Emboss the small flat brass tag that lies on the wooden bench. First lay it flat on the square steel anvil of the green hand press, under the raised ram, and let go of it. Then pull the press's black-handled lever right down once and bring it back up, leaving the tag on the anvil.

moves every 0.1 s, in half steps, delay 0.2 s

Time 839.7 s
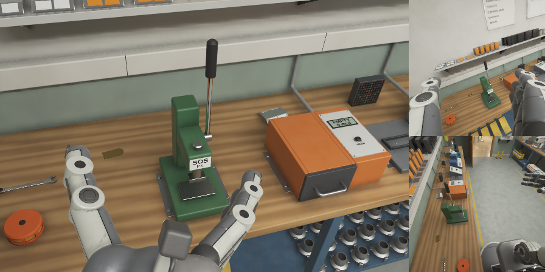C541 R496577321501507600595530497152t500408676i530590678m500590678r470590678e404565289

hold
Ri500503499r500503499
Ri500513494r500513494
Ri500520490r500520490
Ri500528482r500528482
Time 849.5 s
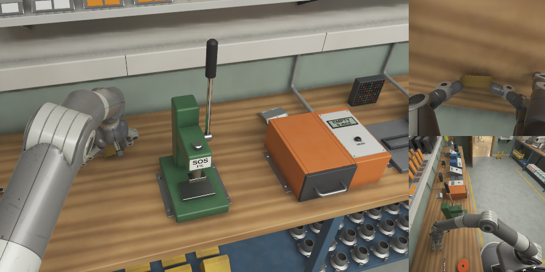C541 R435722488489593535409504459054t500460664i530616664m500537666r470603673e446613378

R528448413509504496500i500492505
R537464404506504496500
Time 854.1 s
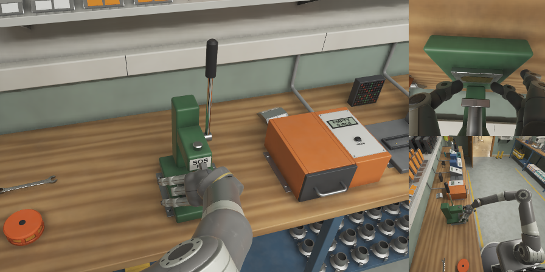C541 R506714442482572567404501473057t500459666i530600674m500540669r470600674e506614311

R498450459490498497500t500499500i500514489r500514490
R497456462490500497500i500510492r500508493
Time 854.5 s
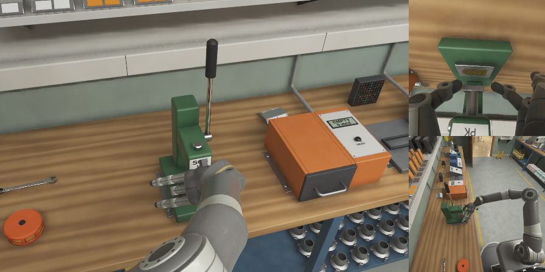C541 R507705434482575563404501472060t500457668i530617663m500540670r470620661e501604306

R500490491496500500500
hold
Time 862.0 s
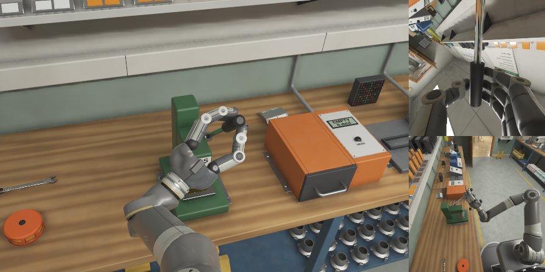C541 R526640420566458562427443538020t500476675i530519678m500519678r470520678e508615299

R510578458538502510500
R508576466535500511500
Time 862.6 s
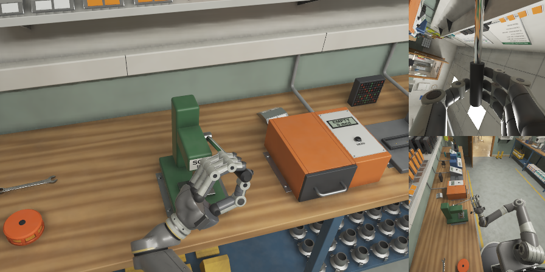C541 R530662406571444543435425511020t500476675i530519678m500519678r470520678e519658296

R500534496512500504500
R500530496510500503500
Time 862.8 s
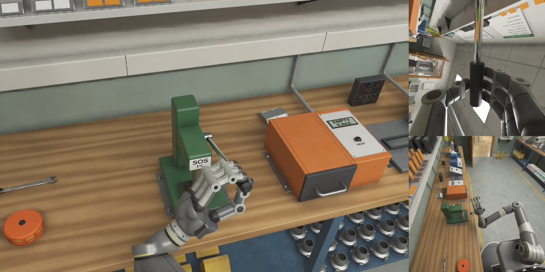C541 R530667404572443538436423505020t500476675i530519678m500519678r470520678e519667296

R499528497509500505500
R499530497509500505500t500509497m500493497r500492497
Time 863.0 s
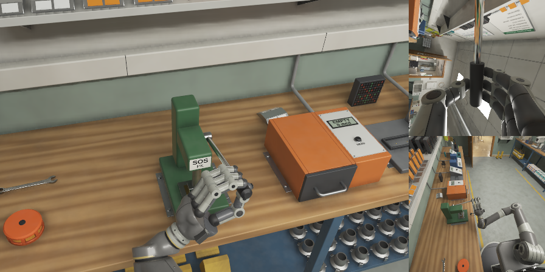C541 R530670404573442536437422501020t500476675i530519678m500519678r470520678e519672296

R497530496
R497524496501502503500t500509497m500491497r500490497
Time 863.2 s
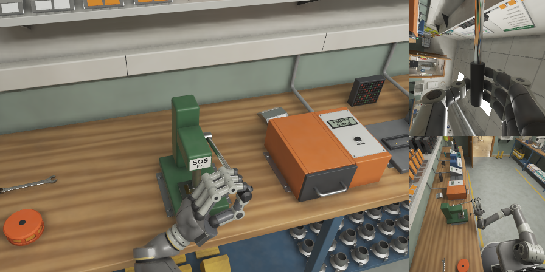C541 R531671403574441533438422498021t500477675i530520678m500521678r470522679e518675297

R497522496
hold
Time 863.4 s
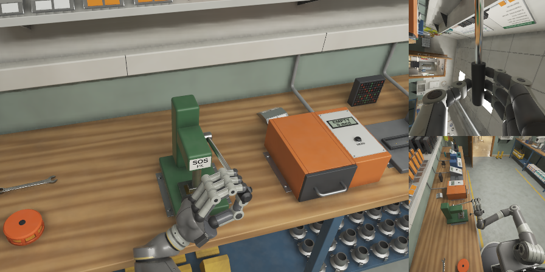C541 R531672403574441532438421496022t500479675i530522679m500524679r470525680e518678297

Rt500507497
R496510498496500500500
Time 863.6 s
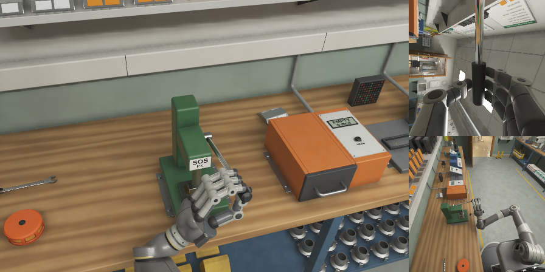C541 R531673403574441531439421496022t500480675i530523679m500525680r470527680e517679297

R496492503487500498500
R494468508478500495500
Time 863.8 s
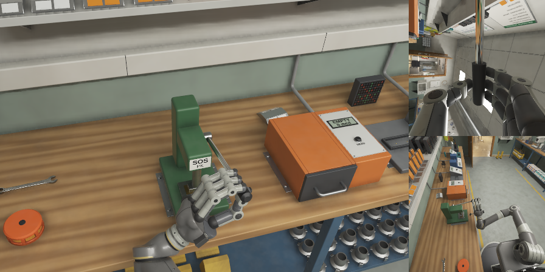C541 R531673403574441531439421496022t500480675i530523679m500525680r470527680e517679297

R495444515472500493500r500490497
R493430523467500490500t500509497m500492497r500493497
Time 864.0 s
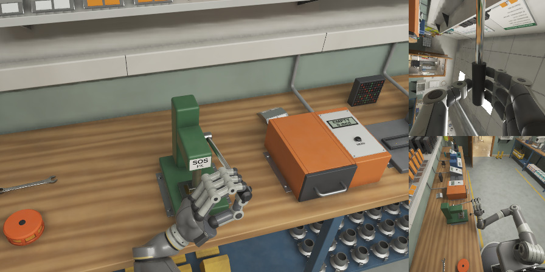C541 R531672403574442534439421499021t500479675i530523679m500524679r470525680e518675297

R489426530463500488500
R488426537463500488500
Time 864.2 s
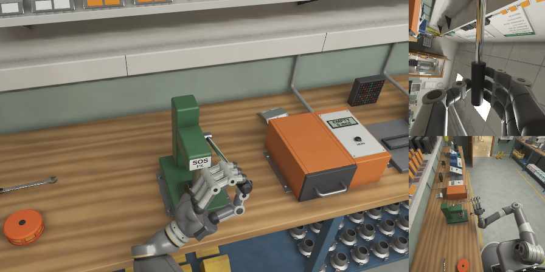C541 R530665405573444539436423507021t500478675i530522679m500523679r470523679e519665296

R486426542462498490500e469348513
R484430546462500490500
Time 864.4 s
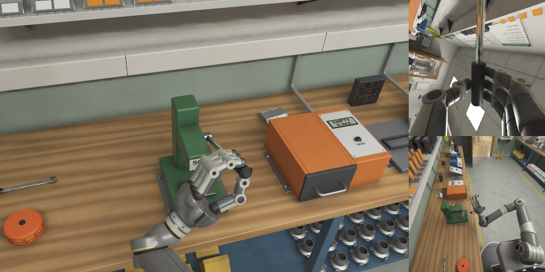C541 R529657408570446547433428517021t500478675i530522679m500522679r470523679e519651296

R483434552461500489500
R481438555461500489500
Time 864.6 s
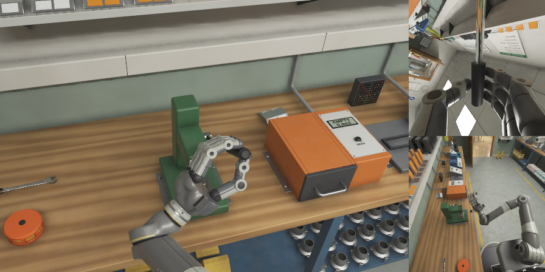C541 R528649413568450554430434527021t500478675i530521679m500522679r470523679e516634297

R479442559462500490500
R478446565462500490500
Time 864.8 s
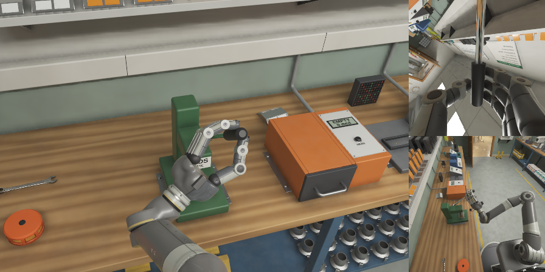C541 R526641419566456561427441536021t500478675i530521679m500522679r470523679e510618299

R477450567462500490500
R476456571462500490500e415414526
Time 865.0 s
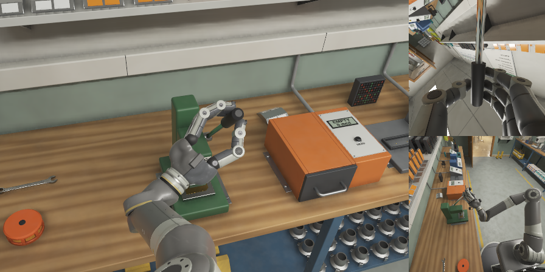C541 R524635425564462566425450543021t500478675i530521679m500522679r470523679e502604302

R476462573461500489500e419430527
R476468573462498490500e427444530
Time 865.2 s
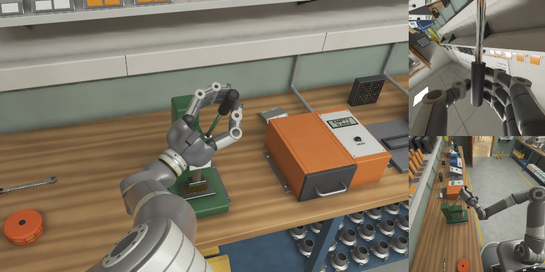C541 R522630433563469571424459550021t500478675i530521679m500522679r470523679e492593305

R476474573464498491500t500510496i500493498m500494498r500495499e435458532
R476480569466500492500e448470532
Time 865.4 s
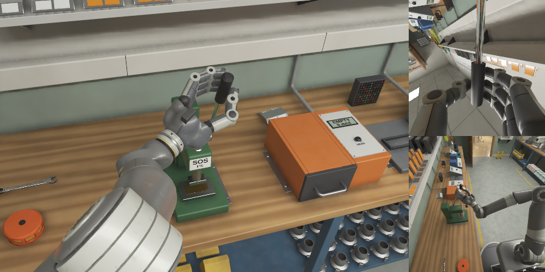C541 R519625441562477575422470555021t500478675i530521678m500522678r470523678e484586308

R477486563471500492500
R481490551475498492500
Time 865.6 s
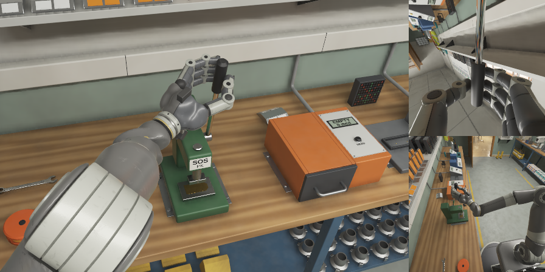C541 R517623449561484578421480558021t500478675i530521678m500522678r470523678e477581312

R486494538480498495500
R489496526486500497500
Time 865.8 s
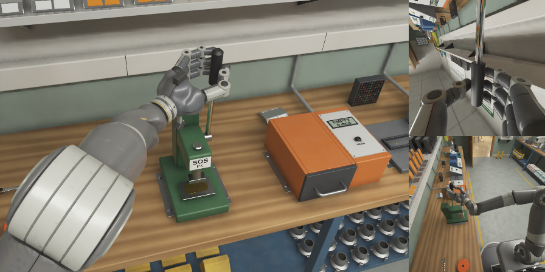C541 R515621456561491579421490560021t500478675i530521678m500522678r470523679e473579316

R491496518492500498500
R493498510495500497500
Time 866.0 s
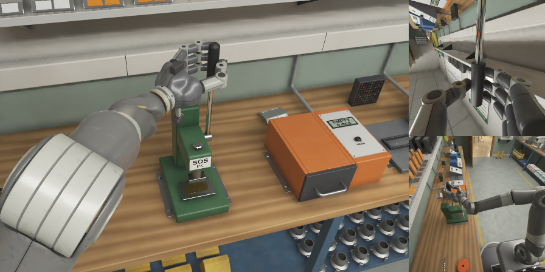C541 R514621461560496580420496560021t500478675i530521679m500522678r470523679e470578318

hold
R497498501
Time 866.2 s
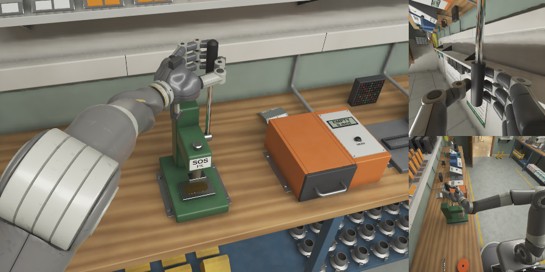C541 R513621463561498579421499561021t500478675i530521679m500522678r470523679e469578320

R497498501500498500500
hold
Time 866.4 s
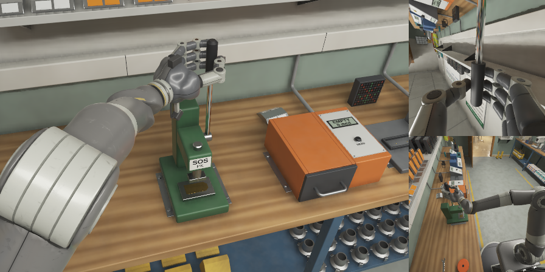C541 R513621463561498579421500561021t500477675i530521679m500522678r470522679e469578320

hold
Rt500506498i500496499m500497500r500498500
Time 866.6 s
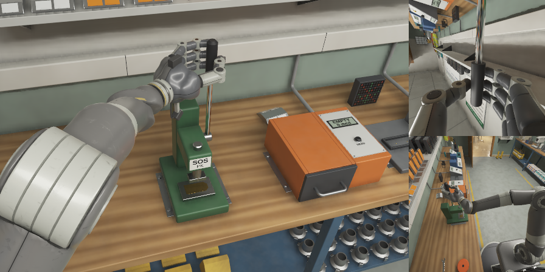C541 R513621463560499580420500560021t500477675i530521679m500522678r470522679e469578320

R496498503t500499500i500499500m500499500r500499500
Rt500498500i500502500m500502500r500502500
R496498500t500500499i500501500m500501500r500501500
R488500487t500500499i500502500m500502500r500502500
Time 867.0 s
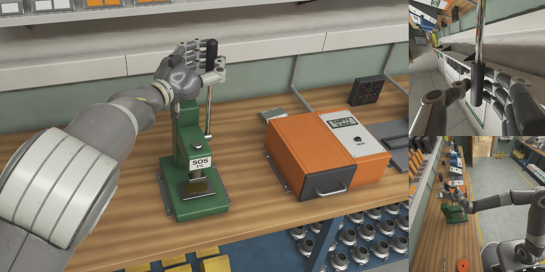C541 R513621464560499580420500560022t500477675i530521679m500522679r470522679e469578320

R480500474t500499500i500503500m500503500r500503500e482486482
R470498462t500489500i500513499m500512499r500512499e471480474
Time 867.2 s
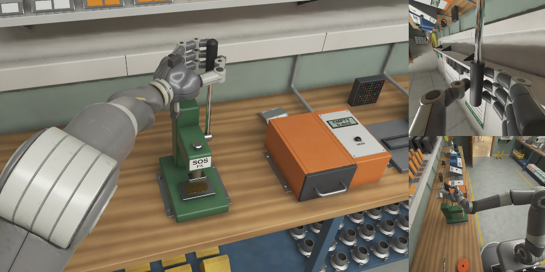C541 R512621464560499580420500560025t500474675i530522679m500523678r470523679e469578320

R467500454t500478500i500520499m500519499r500519499e459474470
R467500445t500473501i500523500m500523500r500523500e446468466
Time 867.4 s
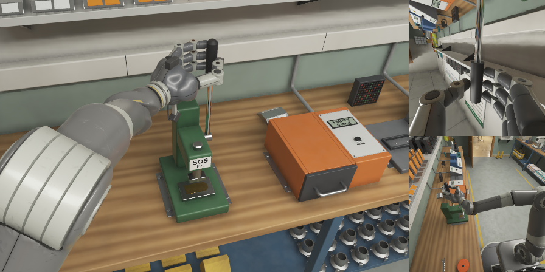C541 R510621461560498580420500560026t500474675i530523679m500524679r470524679e467576318

R466498438t500477500i500522500m500522500r500522500e431464463
R465498435i500515500m500515500e416464462
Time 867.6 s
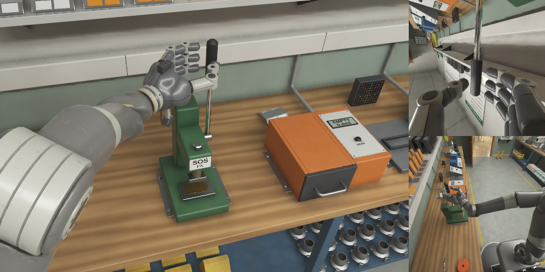C541 R506621456560499580420500560043t500466675i530532678m500532678r470533678e462573315

R466500438e404468469
R474502453t500497500e412478480
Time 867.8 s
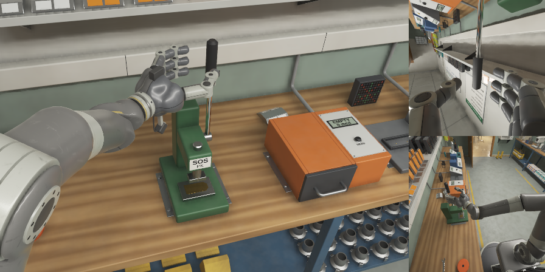C541 R503621449560498580420500560072t500451676i530546678m500546678r470547679e455569310

R484500470e430486492
R494500486e461494498
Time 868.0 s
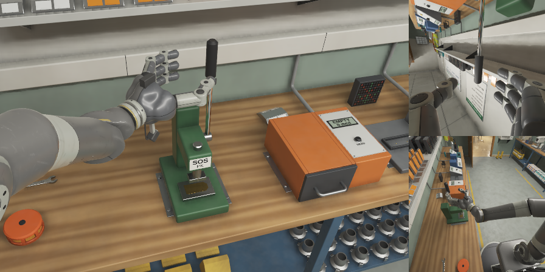C541 R499621442560498580420500560085t500445675i530553678m500553678r470553678e444566307

Re487498500
hold
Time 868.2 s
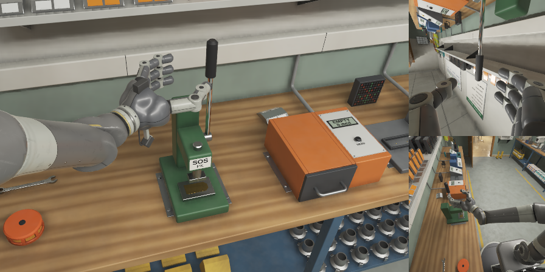C541 R497621439560498580420500560087t500444676i530554678m500554678r470554678e437564305

hold
hold
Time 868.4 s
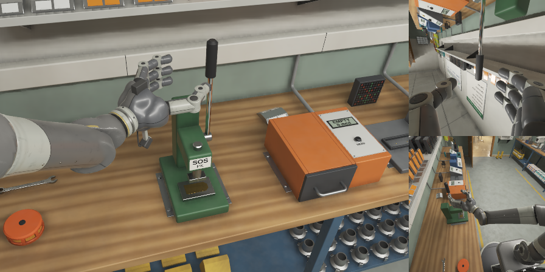C541 R497621438560498580420500560087t500444676i530554678m500554678r470554678e435564305

hold
hold
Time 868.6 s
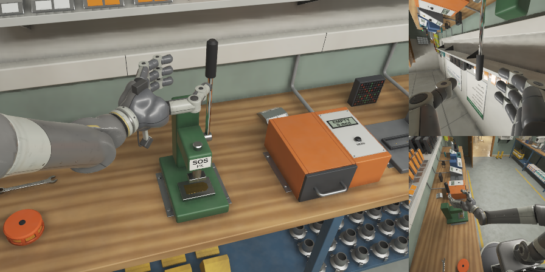C541 R497621438560499580420500560087t500444676i530554678m500554678r470554678e435564305

hold
hold
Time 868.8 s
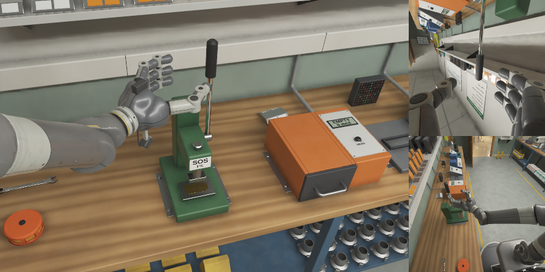C541 R497621438560499580420500560087t500444676i530554678m500554678r470554678e435564305

hold
hold
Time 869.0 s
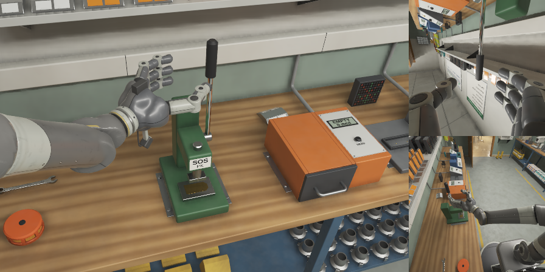C541 R497621438560498580420500560087t500444676i530554678m500554678r470554678e435564305

hold
hold
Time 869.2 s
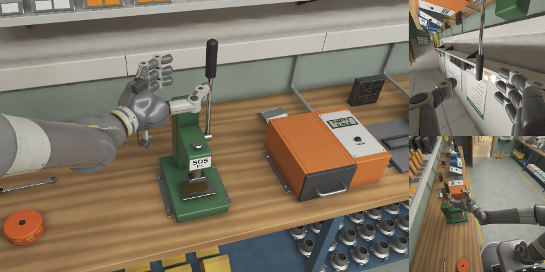C541 R497621438560498580420500560087t500444676i530554678m500554678r470554678e435564305

done
